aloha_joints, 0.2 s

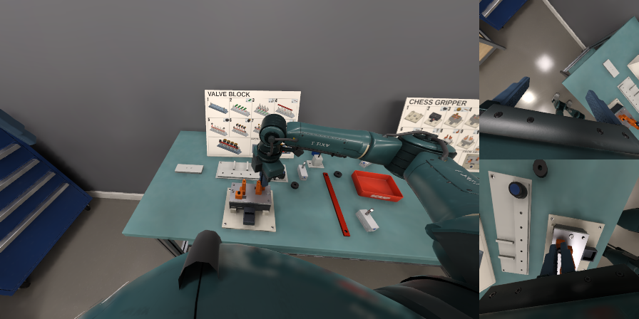R joints 70 42 -79 110 -105 93 -32, 419 -152 962, 1 0 -100, -99 -15 -1, 8. L joints -3 118 17 111 -69 81 -133, 403 400 1209, 24 8 -97, 34 -94 0, 110. Torso joints 466. Base. Head -10 45. Camera 109 -14 1396, 70 -12 -71, -17 -98 0
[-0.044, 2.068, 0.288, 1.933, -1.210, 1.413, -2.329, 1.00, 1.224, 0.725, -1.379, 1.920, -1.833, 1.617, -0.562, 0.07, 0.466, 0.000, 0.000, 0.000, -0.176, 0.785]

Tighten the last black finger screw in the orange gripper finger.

[-0.045, 2.068, 0.289, 1.932, -1.210, 1.413, -2.329, 1.00, 1.203, 0.722, -1.358, 1.926, -1.846, 1.631, -0.281, 0.20, 0.466, 0.000, 0.000, 0.000, -0.175, 0.785]
